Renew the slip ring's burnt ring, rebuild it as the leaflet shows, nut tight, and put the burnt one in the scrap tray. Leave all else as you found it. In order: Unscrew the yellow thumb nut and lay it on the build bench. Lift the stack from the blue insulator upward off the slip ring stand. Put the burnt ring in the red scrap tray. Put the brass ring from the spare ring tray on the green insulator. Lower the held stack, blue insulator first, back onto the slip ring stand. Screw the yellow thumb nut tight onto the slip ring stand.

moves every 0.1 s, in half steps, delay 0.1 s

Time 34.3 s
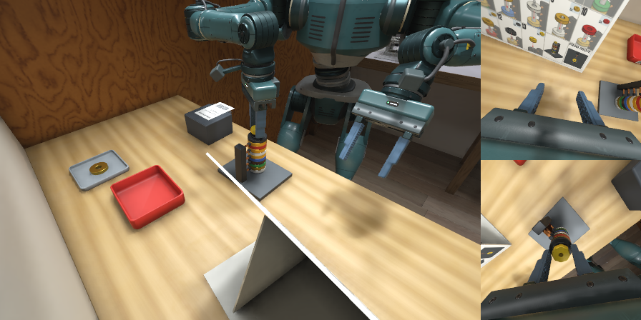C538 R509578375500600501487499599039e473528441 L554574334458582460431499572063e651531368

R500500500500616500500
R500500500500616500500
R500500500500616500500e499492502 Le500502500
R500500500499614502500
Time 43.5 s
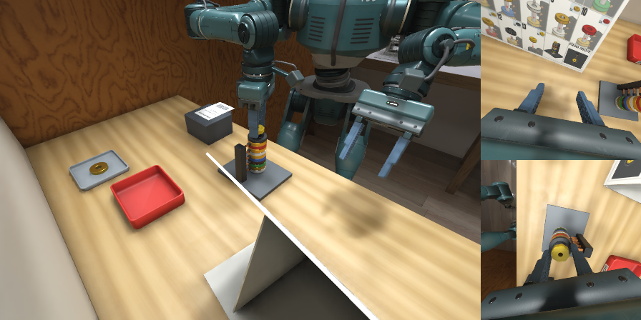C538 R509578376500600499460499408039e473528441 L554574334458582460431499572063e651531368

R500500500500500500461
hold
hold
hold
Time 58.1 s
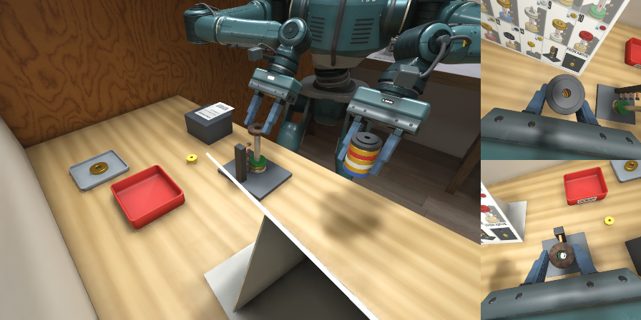C538 R508575374458582461431499572047e471531443 L551572332458582460431499572048e647531367

hold
hold
hold
R488500499
R475498494
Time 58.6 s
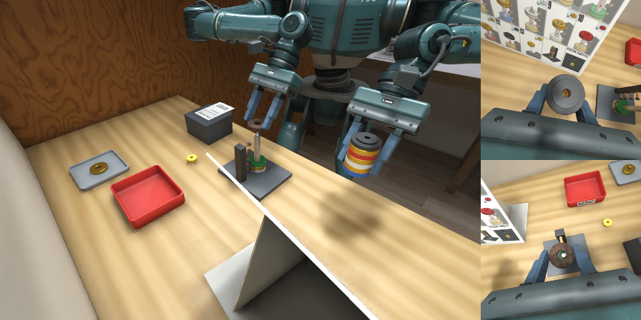C538 R508572374458582461431499572047e471529443 L551572332458582460431499572048e647531367

R452498488
R433496481
R413500476
R404504475
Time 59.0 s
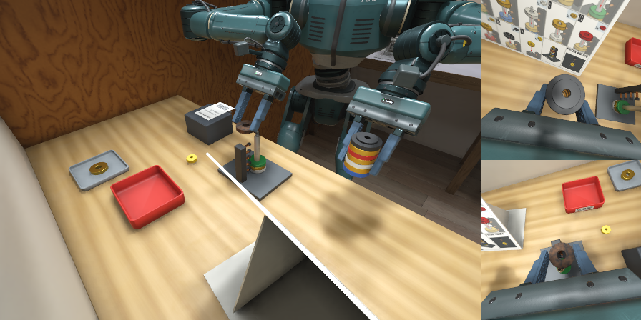C538 R499572372458582461431499572047e468529447 L551572332458582460431499572048e647531367

R403518474
R406528473
R407536475
R409536476499502502500
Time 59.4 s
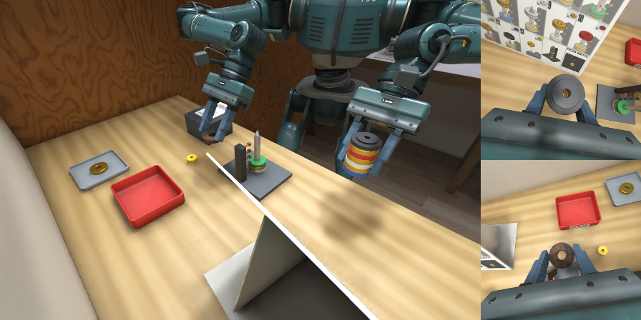C538 R476577365458582461431499572047e463531454 L551572332458582460431499572048e647531367

R410538477
R412542475
R416544476
R424544479
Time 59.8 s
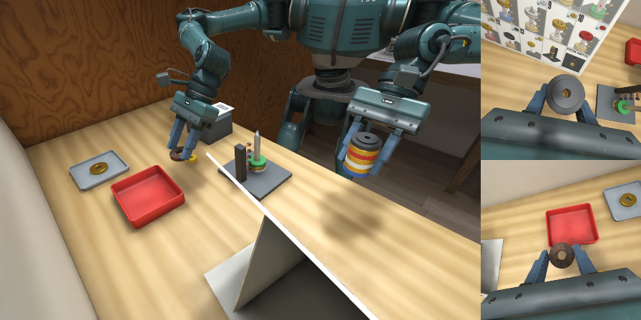C538 R457586360458582462432499573047e463535454 L551572332458582460431499572048e647531367

R439542483
R451542486
R467534488
R480522490
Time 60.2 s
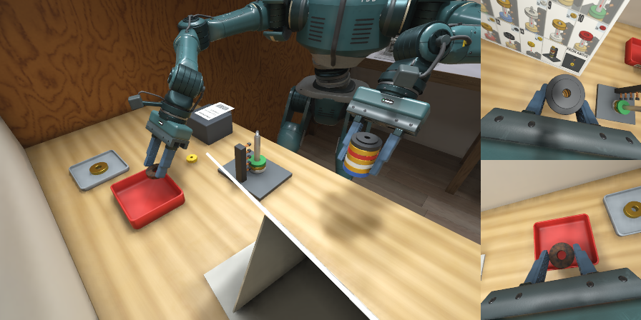C538 R445595357458582462432499573047e465539452 L551572332458582460431499572048e647531367

R491508496
R498502499
hold
hold
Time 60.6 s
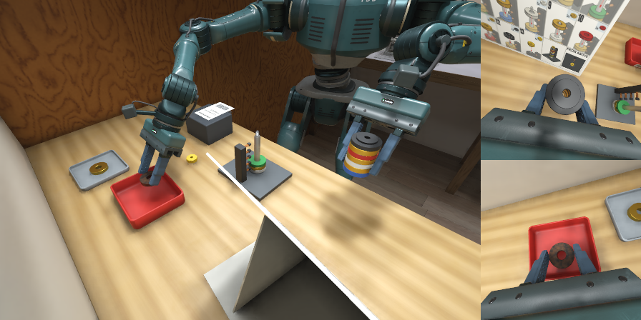C538 R443597356457582461431499573047e466540452 L551572332458582460431499572048e647531367

R495500494
R489504485
R489520482
R489536485
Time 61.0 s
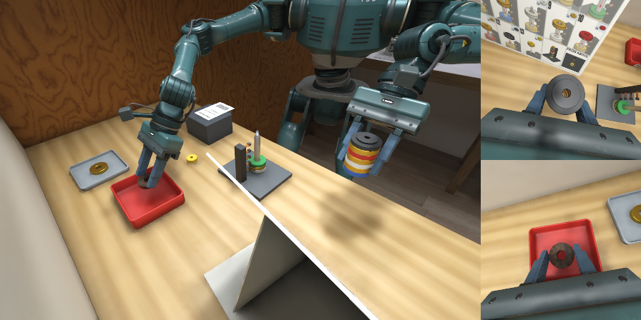C538 R441598354458582461432499573047e467541450 L551572332458582460431499572048e647531367

R491544491
R497540498
R500532500
R500522500
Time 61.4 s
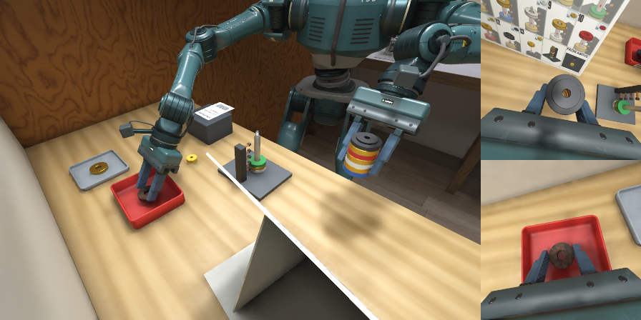C538 R440606352457582461432499573047e470545447 L551572332458582460431499572048e647531367

hold
hold
hold
R500500503500500500515
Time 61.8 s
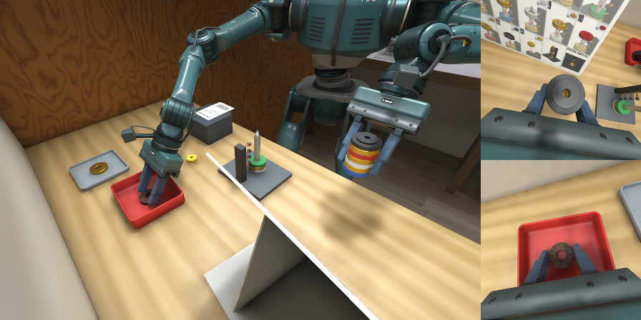C538 R440609352458582461431499573047e471546446 L551572332458582460431499572048e647531367

R499500502500500500510
R500500500
hold
R502498501
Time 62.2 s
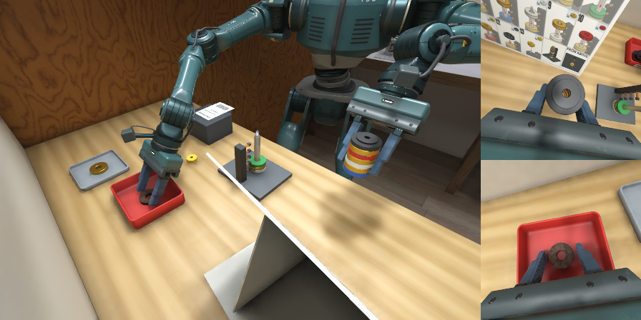C538 R440609352458582461431499573057e471546446 L551572332458582460431499572048e647531367

R502488501
R500472500
R499446502
R495426506500500500509
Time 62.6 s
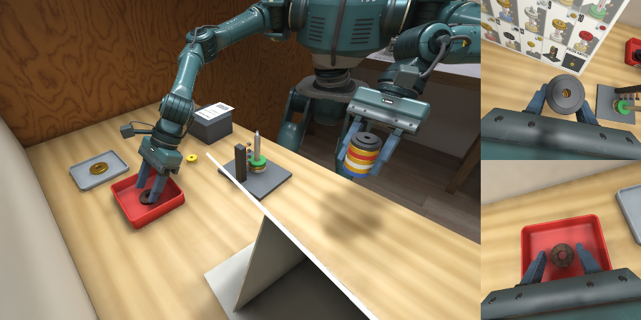C538 R440603352458582461431499573057e469543447 L551572332458582460431499572048e647531367

R475418521
R456428537
R434452551
R423474558
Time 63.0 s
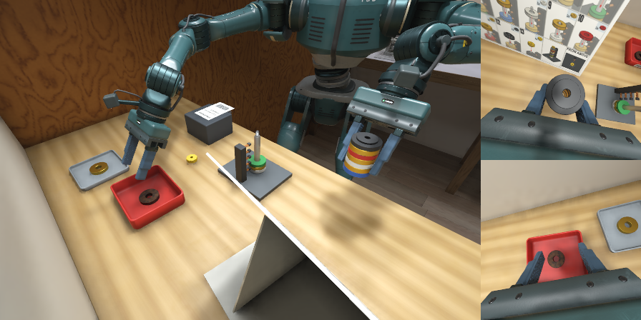C538 R432589359457582461431499573066e463537455 L551572332458582460431499572048e647531367

R417492563
R416502565
R417516563
R421526561
